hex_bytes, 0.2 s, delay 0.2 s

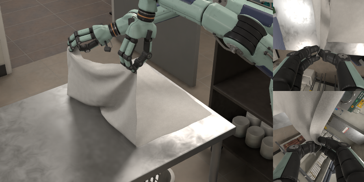R -272 937 1684, -92 38 -9, -28 -80 -53, 0, tips 0 -9 174, 15 6 173, -15 8 174. L -15 845 1375, -24 96 -17, 78 29 55, 0, tips 0 8 174, 15 -7 174, -15 -5 173. Camera 1191, 0 57 82, 100 0 0

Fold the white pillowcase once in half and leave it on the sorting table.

7C97957328CA8A3826FFE8008008008008008008008008007D188E7D9800800800FFF800800800800800800800800800
